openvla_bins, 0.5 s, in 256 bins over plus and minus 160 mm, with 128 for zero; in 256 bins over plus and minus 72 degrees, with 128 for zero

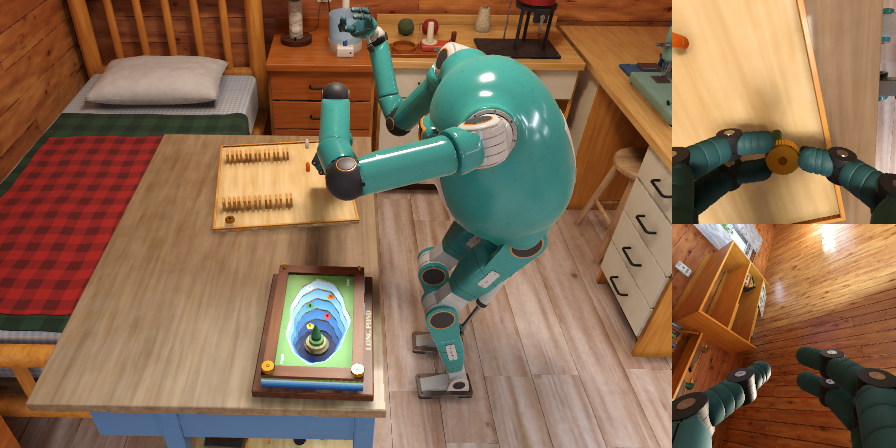R 43 -632 1722, -42 1 -91, 87 -27 -40, 20, tips 0 -20 145, 12 18 147, -12 18 147. L -1 -136 1562, 0 78 62, 98 12 -16, 16, tips 0 18 129, 12 -15 130, -12 -16 130. Base. Camera 1765, 0 -78 -62

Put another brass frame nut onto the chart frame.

128 128 128 128 128 128 42 128 128 128 128 128 128 128 128 128 126 138 102 128 70 81 3 128 128 128 128 128 128 128 128 128 128 128 128
